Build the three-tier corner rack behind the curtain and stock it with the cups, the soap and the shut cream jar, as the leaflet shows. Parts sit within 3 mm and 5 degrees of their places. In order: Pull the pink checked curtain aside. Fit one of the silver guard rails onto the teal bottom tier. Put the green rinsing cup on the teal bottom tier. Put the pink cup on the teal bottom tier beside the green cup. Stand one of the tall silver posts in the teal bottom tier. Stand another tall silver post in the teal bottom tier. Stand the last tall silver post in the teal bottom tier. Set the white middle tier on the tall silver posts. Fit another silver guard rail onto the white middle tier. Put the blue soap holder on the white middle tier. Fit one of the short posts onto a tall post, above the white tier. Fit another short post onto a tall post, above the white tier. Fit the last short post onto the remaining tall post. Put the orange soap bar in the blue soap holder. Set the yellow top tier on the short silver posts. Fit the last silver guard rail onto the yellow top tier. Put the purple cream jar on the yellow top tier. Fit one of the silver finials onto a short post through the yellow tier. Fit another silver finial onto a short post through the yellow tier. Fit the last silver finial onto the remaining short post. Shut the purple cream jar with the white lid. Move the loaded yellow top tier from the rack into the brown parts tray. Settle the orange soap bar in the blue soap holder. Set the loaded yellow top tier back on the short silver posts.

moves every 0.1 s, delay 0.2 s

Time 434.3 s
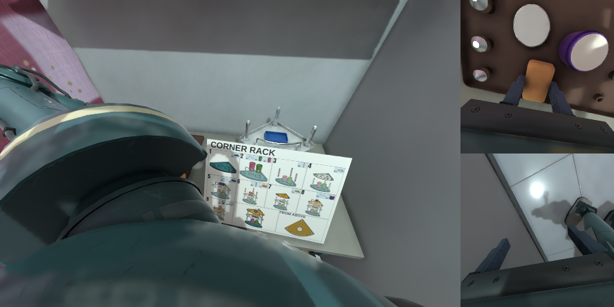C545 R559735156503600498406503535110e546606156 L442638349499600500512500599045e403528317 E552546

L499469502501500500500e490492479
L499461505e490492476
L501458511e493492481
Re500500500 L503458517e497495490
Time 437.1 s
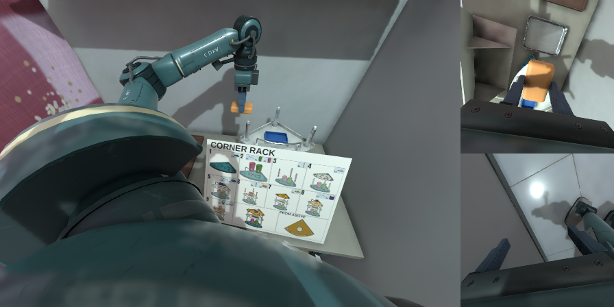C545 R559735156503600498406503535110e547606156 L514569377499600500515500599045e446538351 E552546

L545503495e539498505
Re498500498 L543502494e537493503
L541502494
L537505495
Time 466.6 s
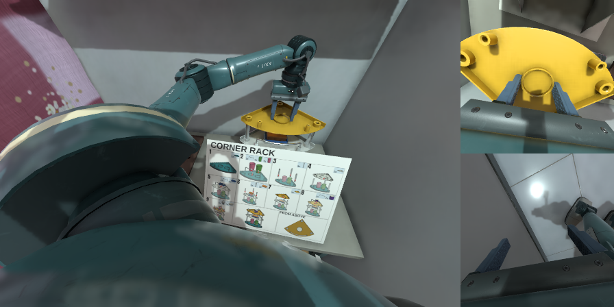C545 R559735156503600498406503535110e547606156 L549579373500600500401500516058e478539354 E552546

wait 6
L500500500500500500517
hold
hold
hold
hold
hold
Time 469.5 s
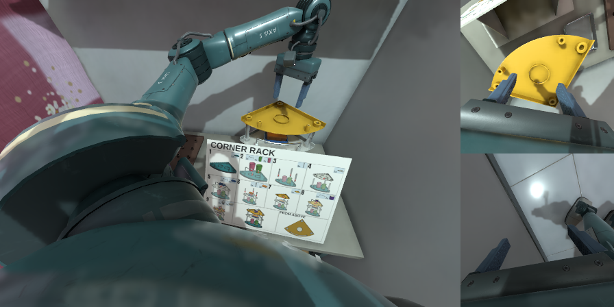C545 R559735156503600498406503535110e547606156 L548559369499600499436500577075e477526354 E552546

L498496498500518500500
L498496497500518500500e497494499
L498496497500519500500e497491499
L499496497500519500500e497493499
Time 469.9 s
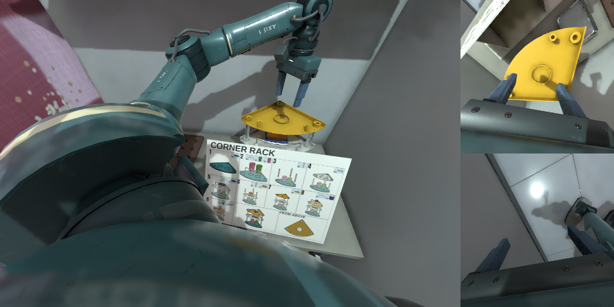C545 R559735156503600498406503535110e547606157 L547557367500600500460500591075e476525354 E552546

L499497498499518500500
L498498498499518500500
L498498497500518500500
L498498497500515500500
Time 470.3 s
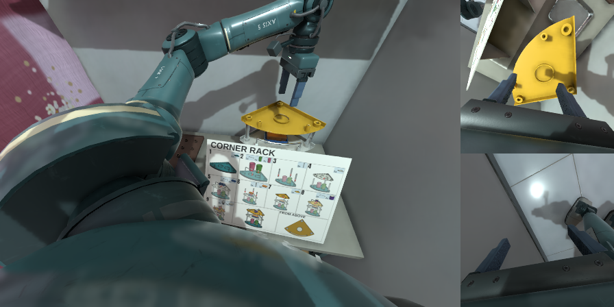C545 R559735156503600498406503535110e546606156 L546555366499600500486500599075e475522354 E552546

L499498498500511500500
L500498499
hold
L500500500500500500500
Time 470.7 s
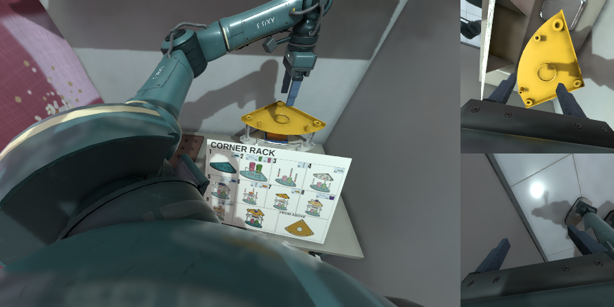C545 R559735156503600498406503535110e546606156 L546554365499600499508501600075e475522354 E552546

L500500500
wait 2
L490501501500500500460
L478502503500500500460
L463504505500500500460
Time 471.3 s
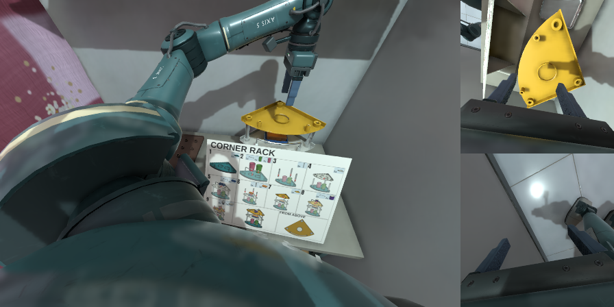C545 R559735156503600498406503535110e546606156 L545554365499600499510501600075e475522354 E552546

L453506506500500500466
L447506506
L446505506
L448507505
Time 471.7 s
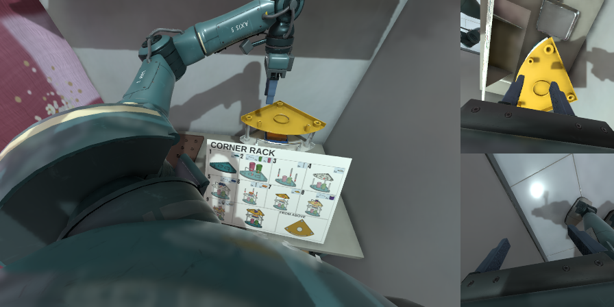C545 R559735156503600498406503535110e546606156 L529556367500600500510500600044e461525354 E552546

L451509505
L452508506
L451507506
L451507506
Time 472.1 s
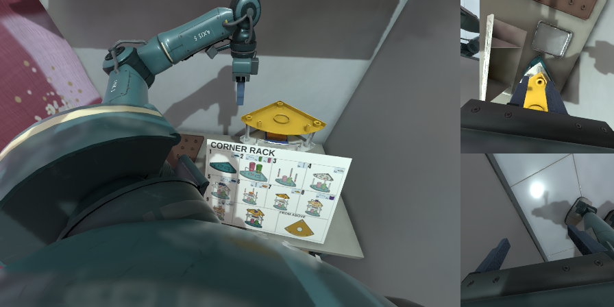C545 R559735156503600498406503535110e546606156 L507559369500600500510500600032e441529350 E552546

L452508506
L453512503
L453516500
L453518498
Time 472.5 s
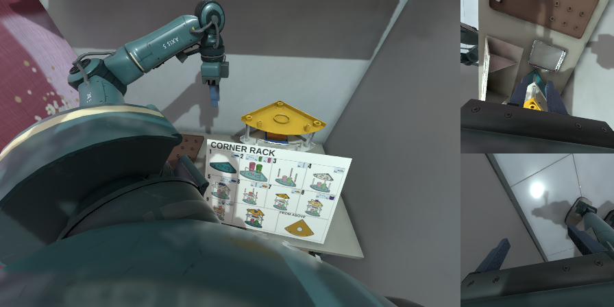C545 R559735156503600498406503535110e546606156 L486562372500600500510500600032e425533341 E552546

L454519498e470511470
Re501500501 L453522499
L453523500
L452522500e477499466
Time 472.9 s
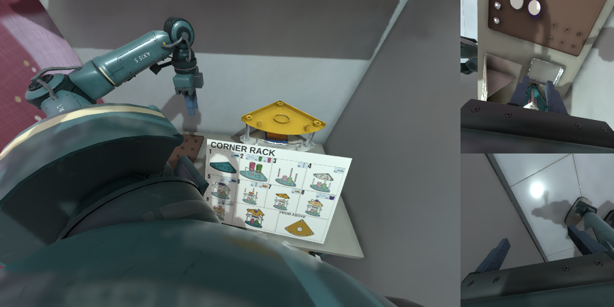C545 R559735156503600498406503535110e546606156 L467570371500600500510500600032e411537329 E552546

L452521499e480499467
L451522498e483502468
L452524497e486504470
L453522498e489504473
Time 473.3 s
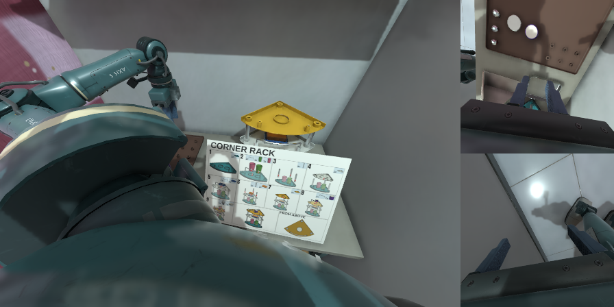C545 R559736156503600498406503535110e547606157 L446580371500600500510500600032e401538315 E552546

L454518499e491503477
L453518500e493503480
L453520499e494503482
L454522497e495504483
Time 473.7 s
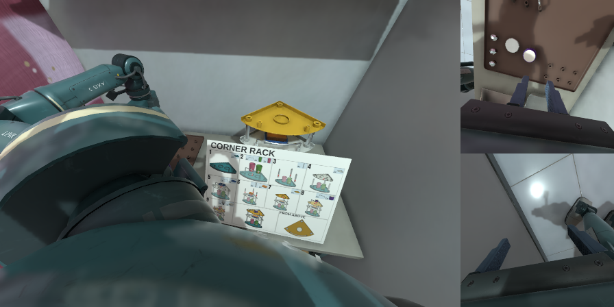C545 R559736156503600498406503534110e547606157 L426589370500600500510500600032e396540304 E552546

L456522494e496504484
L456521492e497504485
L456521491e497505486
L456522491e498506489
